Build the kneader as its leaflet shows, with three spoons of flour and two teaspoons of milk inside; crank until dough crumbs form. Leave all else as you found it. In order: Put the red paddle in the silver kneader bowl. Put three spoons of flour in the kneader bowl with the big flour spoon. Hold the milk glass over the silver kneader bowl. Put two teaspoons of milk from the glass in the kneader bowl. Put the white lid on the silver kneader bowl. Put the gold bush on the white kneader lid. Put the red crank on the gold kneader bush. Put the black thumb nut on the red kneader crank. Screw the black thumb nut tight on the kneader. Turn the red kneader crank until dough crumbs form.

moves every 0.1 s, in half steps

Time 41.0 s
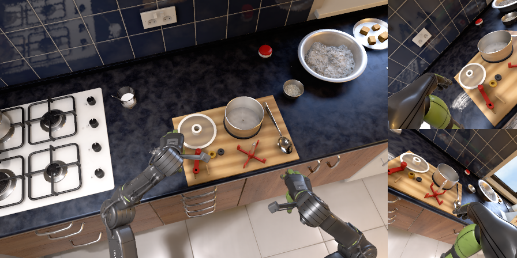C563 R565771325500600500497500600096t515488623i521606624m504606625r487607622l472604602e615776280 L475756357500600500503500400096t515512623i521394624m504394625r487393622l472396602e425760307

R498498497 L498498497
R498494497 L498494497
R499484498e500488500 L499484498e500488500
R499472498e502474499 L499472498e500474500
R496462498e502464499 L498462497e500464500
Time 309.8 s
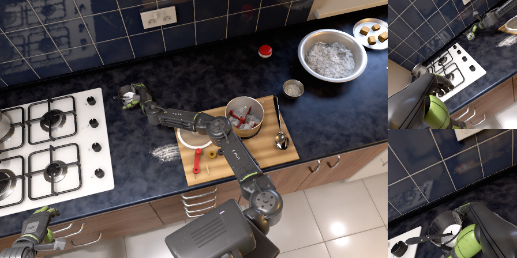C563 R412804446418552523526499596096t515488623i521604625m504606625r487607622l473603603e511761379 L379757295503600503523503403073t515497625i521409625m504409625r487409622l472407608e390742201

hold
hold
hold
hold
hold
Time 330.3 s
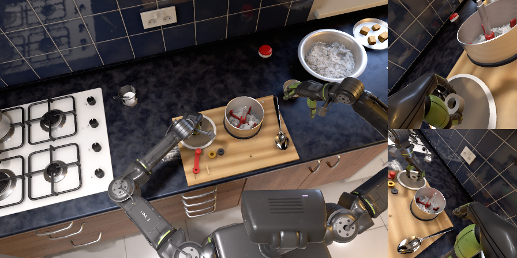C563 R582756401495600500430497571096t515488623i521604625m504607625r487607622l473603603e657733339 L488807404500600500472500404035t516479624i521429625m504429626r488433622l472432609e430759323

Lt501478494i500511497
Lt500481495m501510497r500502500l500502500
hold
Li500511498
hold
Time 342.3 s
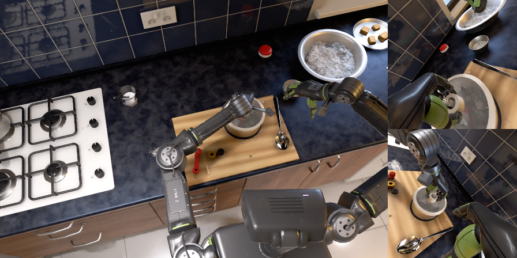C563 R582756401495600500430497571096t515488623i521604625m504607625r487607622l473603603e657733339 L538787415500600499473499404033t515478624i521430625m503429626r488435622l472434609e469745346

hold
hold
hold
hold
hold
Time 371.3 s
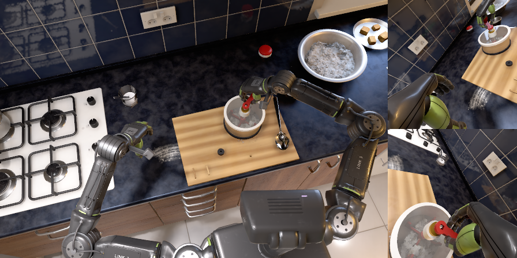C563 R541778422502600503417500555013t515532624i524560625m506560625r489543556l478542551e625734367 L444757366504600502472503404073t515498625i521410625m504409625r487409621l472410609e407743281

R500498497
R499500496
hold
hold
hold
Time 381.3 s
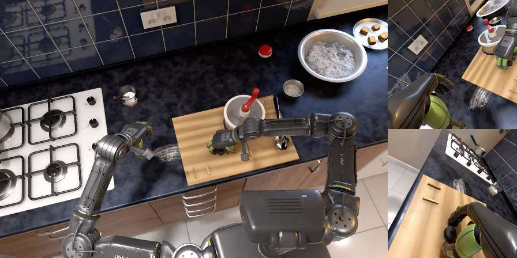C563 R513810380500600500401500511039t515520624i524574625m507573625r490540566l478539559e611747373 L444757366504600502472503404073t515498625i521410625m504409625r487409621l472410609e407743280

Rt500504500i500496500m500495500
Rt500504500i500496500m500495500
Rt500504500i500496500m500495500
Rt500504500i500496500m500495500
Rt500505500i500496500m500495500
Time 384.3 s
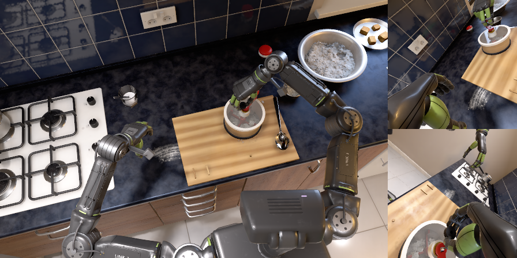C563 R535768412499600499406499465020t515528624i524563625m506563625r490543556l478542551e608736373 L444757366504600501472503404073t515498625i521410625m504409625r487409621l472410609e407743280

R520512525502488499500
R509518509
R503518500
hold
R503502498
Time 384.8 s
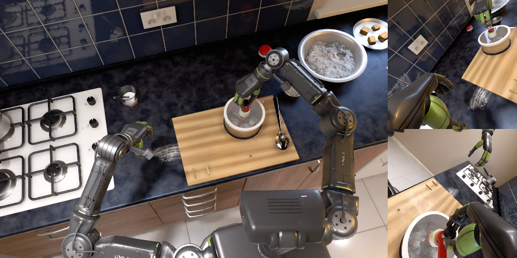C563 R537772415500600499408500460020t515528624i524563625m506563625r490543556l478542551e605738374 L444757366504600502472503404073t515498625i521410625m504409625r487409621l472410609e407743280

R503500498500500500500
hold
R502498499
R503500498
R503502498
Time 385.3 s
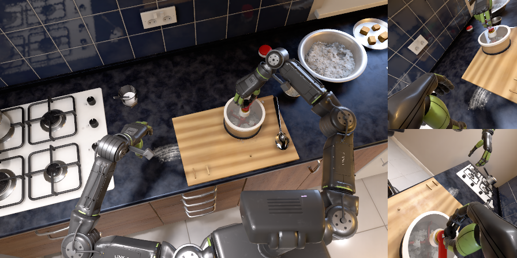C563 R537772415500600499408500460020t515528624i524563625m506563625r490543556l478542551e605738374 L444757366504600502472503404073t515498625i521410625m504409625r487409621l472410609e407743280

R506502498
R506502498500498500500
R504500499
hold
hold
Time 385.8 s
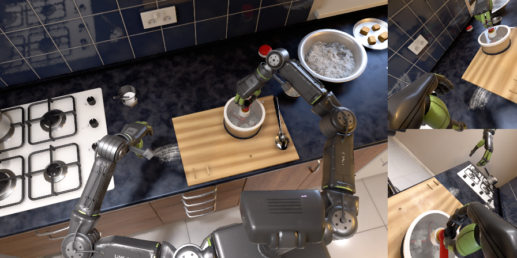C563 R538773416500600499409500459020t515528624i524563625m506563625r490543556l478542551e605739374 L444757366504600502472503404073t515498625i521410625m504409625r487409621l472410609e407743280

hold
R503502498
R503506498
R502508499
R502508499
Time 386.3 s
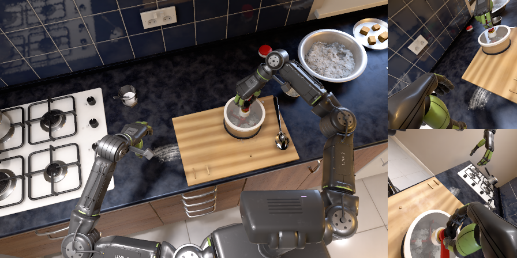C563 R538774416500600499409500459020t515528624i524563625m506563625r490543556l478542551e606740374 L444757366504600502472503404073t515498625i521410625m504409625r487409621l472410609e407743280

R503508498
R503506498
hold
hold
hold
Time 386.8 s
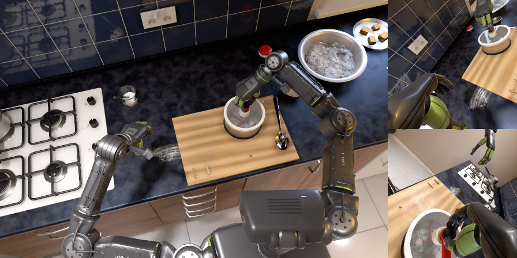C563 R538776416500600499409500459020t515528624i524563625m506563625r490543556l478542551e606740374 L444757366504600502472503404073t515498625i521410625m504409625r487409621l472410609e407743280

hold
hold
hold
hold
hold
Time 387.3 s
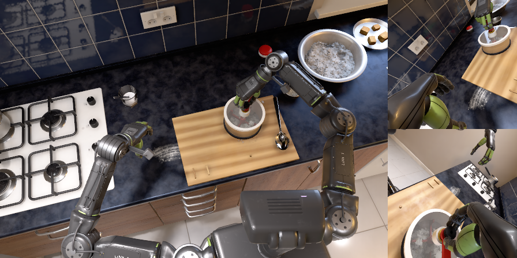C563 R538776416500600499409500459020t515528624i524563625m506563625r490543556l478542551e606740374 L444757366504600502472503404073t515498625i521410625m504409625r487409621l472410609e407743280

hold
hold
hold
hold
hold
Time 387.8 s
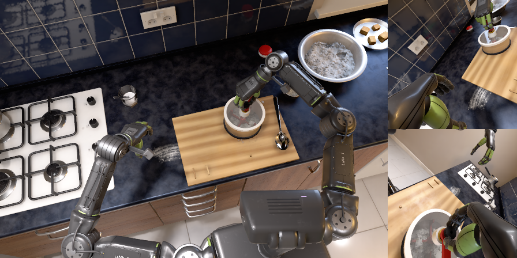C563 R538776416500600499409500459020t515528624i524563625m506563625r490543556l478542551e606740374 L444757366504600502472503404073t515498625i521410625m504409625r487409621l472410609e407743280

hold
hold
hold
R504498499502546499500
R504498499502590499500e588488479
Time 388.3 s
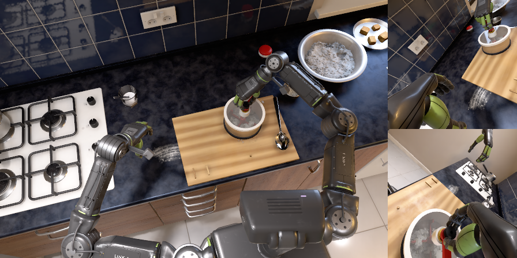C563 R537776416501600500404501472020t515528624i524563625m506563625r490543556l478542551e610740373 L443757366505600502472503404073t515498625i521410625m504409625r487409621l472410609e407743280

R506498498501598502500
R506498498501594502500e559460475
R503498498501590502500m500491496
R503498498500586500500t500513497
R502498499500584500500
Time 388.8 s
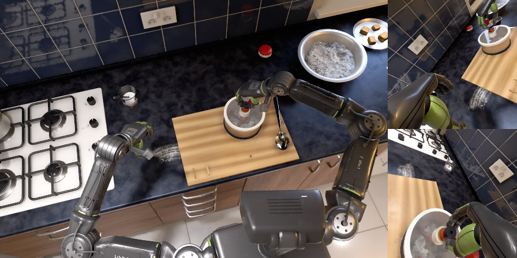C563 R538776415501600499417501555020t515529624i524563625m506564625r490543556l478542551e625731366 L444757366504600502472503404073t515498625i521410625m504409625r487409621l472410609e407742280

R503498500500584500500e487454495
R504498499501586502500e469448498
R503498498500590500500
R503498498500600500500
R503498500500608500500e413468513
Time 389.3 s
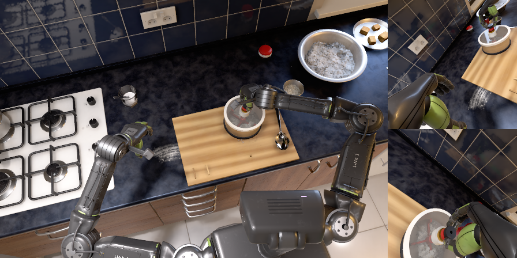C563 R538776416500600499487501599020t515528624i524563625m506563625r490543556l478542551e615720367 L443757366504600502472503404073t515498625i521410625m504409625r487409621l472410609e407742280

R503498500500608500500
R504498499500608497500
R504498499499610498500e394498507
R504498499500608500500
R504498499502608499500
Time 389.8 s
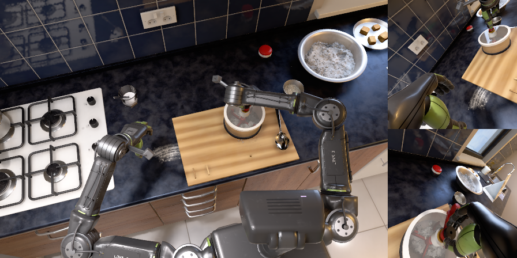C563 R538776416499600499578501562020t514528625i524563625m506563624r490543556l478542551e588718370 L443757366504600502472503404073t515498625i521410625m504409625r487409621l472410609e407742280

R503498498500592497500t501509498i499497499m500495498e415520495
R503498498500550500500t500502500i500499500m500499500
R503498498500500500500t500498500i500502500m500502500
R504500499500444500500t500496500i500504500m500504500
R503498500501404502500t501493500i500509500m500508500r500499501l500499501e575470498
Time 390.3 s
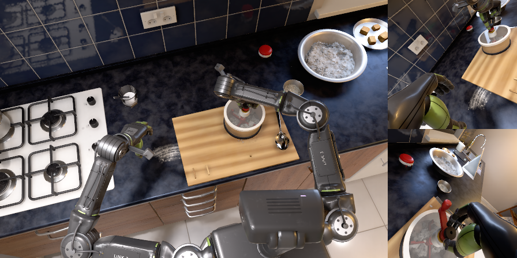C563 R538776416500600499591500541025t514525625i524565625m506565625r490543556l478542551e582719370 L443757366504600502472503404073t515498625i521410625m504409625r487409621l472410609e407742280

R503496498501392502500t501493499m500508500r500499502
R502498496500390500500t501497499r500498506l501498505
R500498497500390500500r500499504l501499504e599502493
R502500499501390502500t500501500r500497504
R503498498500390503500m500500501r500499505l500500502e598524489
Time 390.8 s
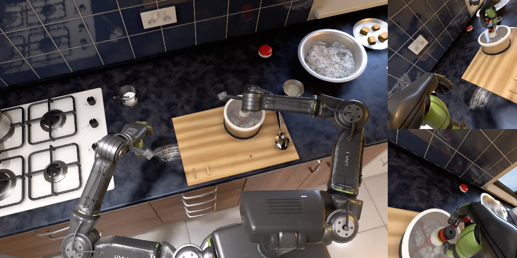C563 R538776416501600500510500600038t515520624i524572625m506573625r490541561l479540555e608717368 L444757366504600502472503404073t515498625i521410625m504409625r487409621l472410609e407742280

R503498498500396503500
R503498498500406503500l500500502
R504498499501412502500l500500502
R503498500501416502500
R503498500498420501500
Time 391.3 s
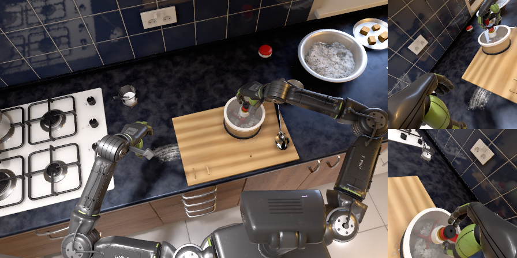C563 R538776416501600500428500570038t515520624i524572625m506573626r490540565l478540558e624726365 L444757366504600502472503404073t515498625i521410625m504409625r487409621l472410609e407742280

R502498499498418501500l501500501e499556513
R502498499500414503500e481576521
R503498500501410502500e455580527
R503500500500404500500
R502500499500398500500t500501500m500498499
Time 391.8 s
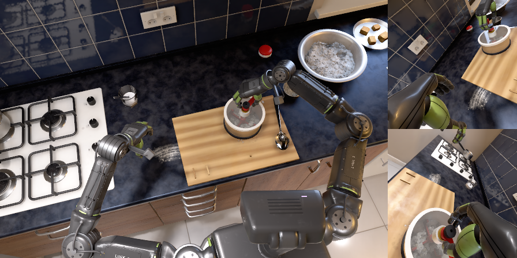C563 R538776416500600499400500494037t515520624i524572625m506573626r490540566l479540559e616743371 L444757366504600502472503404073t515498625i521410625m504409625r487409621l472410609e407743280

R500498497501420502500t500512500i500489500m500488499
R501498494m500488500
R503496498500524497500t500505500i500495500m500497500
R504498499500574497500t500502499i499502500m500500499
R506498498502596499500t501508497i499500499m500498497r500500497l500500498
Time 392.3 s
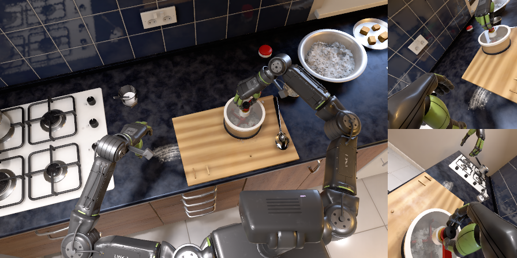C563 R538776416500600499401500485023t515528624i524566625m506566625r490540566l479540559e614744372 L443757366504600502472503404073t515498625i521410625m504409625r487409621l472410609e407743280

R503498498500598500500t502512496i499496498m500494497
R502498499501594502500t502509497r500500497l500500497
R500496500501590502500t501509498i499493499m500491498r500500497
R500496500500586500500i499493499m500492498l501500498
R502496499500590500500t500510498r500500497l501501498
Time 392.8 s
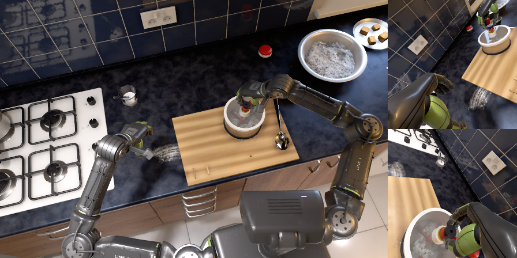C563 R538776416500600499425501566021t516530624i524565625m506565625r491540561l479540556e624739368 L444757366504600502472503404073t515498625i521410625m504409625r487409621l472410609e407743280

R502496499500596500500l500501498
R503496500500600500500i499495499r499500497l500500498
R503498500502606499500t500511497r499501498l500500498
R503498500502610499500
R503498500500610500500e408480516
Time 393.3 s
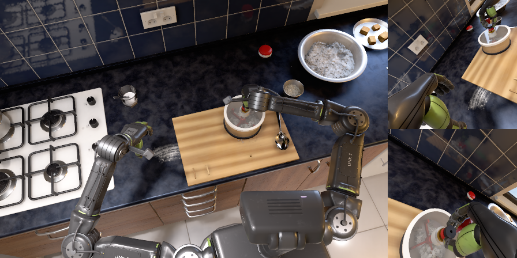C563 R538776416500600499511501599021t515529624i524565625m506564625r490541558l479540552e610733372 L443757366504600502472503404073t515498625i521410625m504409625r487409621l472410609e407743280

R503498500500608500500r500501499l500501499e403468508
R504500499499608498500e396448496
R506500498499608498500e391440485
R506498498500608497500m500495498r500501499l500501499e390454478
R504496499502584499500e417482483
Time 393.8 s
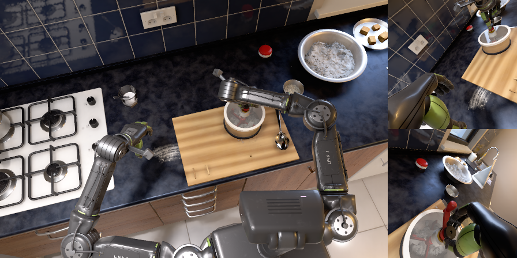C563 R538776416500600500591500541021t515528624i524564625m506564625r490542557l478542551e582720370 L443757366504600502472503404073t515498625i521410625m504409625r487409621l472410609e407742280

R504498499500540500500
hold
R506498498
Rt502513497i499497499m499495498r500501500
hold
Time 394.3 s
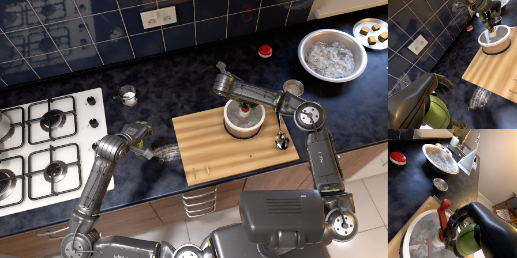C563 R538776416500600500597500524021t514528624i524564625m506564625r490542556l478542551e578720370 L444757366504600502472503404073t515498625i521410625m504409625r487409621l472410609e407742280

hold
hold
hold
hold
hold
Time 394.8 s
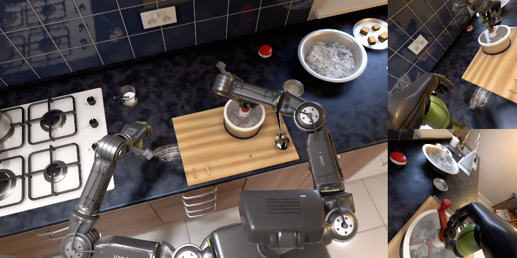C563 R538776416500600500597500524021t514528624i523564625m506564625r490543556l478542551e578720370 L443757366504600502472503404073t515498625i521410625m504409625r487409621l472410609e407742280

hold
hold
hold
hold
hold
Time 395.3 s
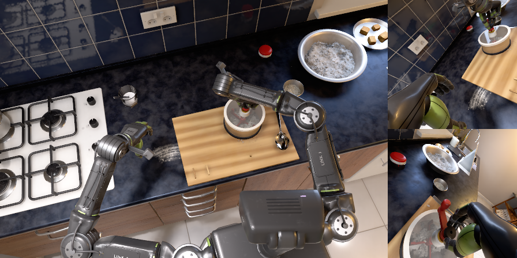C563 R538776416500600500597500524021t514528624i523564625m506564625r490543556l478542551e578720370 L443757366504600502472503404073t515498625i521410625m504409625r487409621l472410609e407742280

hold
hold
R506498498500502500500t501509498i500497499m500497499
R504498499500496500500t500503500i500499500m500499500
R504500499500456500500t500499500i500502500m500501500
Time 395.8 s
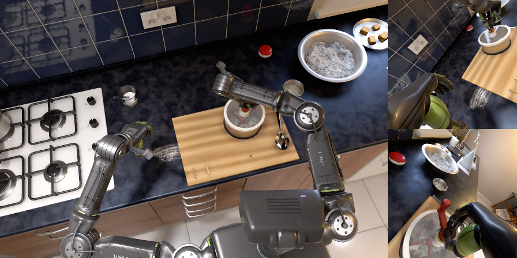C563 R538776416500600500597500525022t514528624i524564625m506564625r490543556l478542551e578720370 L443757366504600502472503404073t515498625i521410625m504409625r487409621l472410609e407742280

R504500499500412503500t500497500i500504500m500504500e570470499
R506500498500392503500t500495500i500506500m500506500
R505500497500388500500t500494499i500507500m500507500r500500503l500500503
R499498496500388500500t500495499r500499504l500499504e597498495
R498498497500388500500t500498500r500498507l501497506
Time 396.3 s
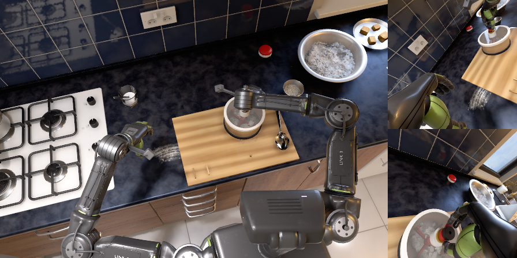C563 R538776416500600500538500593037t515520624i523572625m506572625r490543559l478542553e601716368 L444757366504600502472503404073t515498625i521410625m504409625r487409621l472410609e407742280

R499498496498388501500m501501500r500499504l500498503e598520489
R501500494500390503500r499500503
R502498496501398504500t500501500r500500502l500500502
R503498498501408502500r500500502
R502496499501414502500e534532496
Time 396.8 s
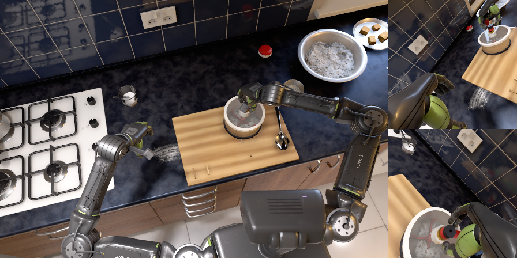C563 R538776416501600499445501583038t515520624i523573625m507573625r490541564l478540558e622724366 L444757366504600502472503404073t515498625i521410625m504409625r487409621l472410609e407742280

R502496499500416503500r500499501l501500501
R500496500500418503500r500499501e505556511
R499498498501416502500e487574519
R502500499501410502500l500499501e466584524
R503500498501406502500e441572530
